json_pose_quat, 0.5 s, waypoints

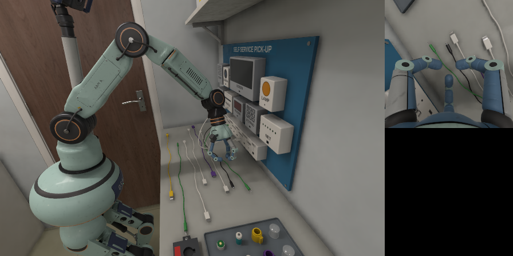R 522 -101 106, 9 -35 -93, -43 83 -35, 29, tips 0 -23 133, 20 11 132, -20 12 133. Base. Camera 319 -678 539, 12 90 -42, 98 -17 -9
{"arm": {"position": [0.522, -0.101, 0.106], "rotation": [0.001, -0.225, 0.957, -0.184], "gripper": 0.029, "thumb": [0.000, -0.023, 0.133], "index": [0.020, 0.011, 0.132], "middle": [-0.020, 0.012, 0.133]}, "base": [0.000, 0.000, 0.000]}

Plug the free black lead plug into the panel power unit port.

{"arm": {"position": [0.532, -0.130, 0.021], "rotation": [-0.004, 0.022, 0.985, -0.171], "thumb": [0.000, -0.022, 0.132]}}
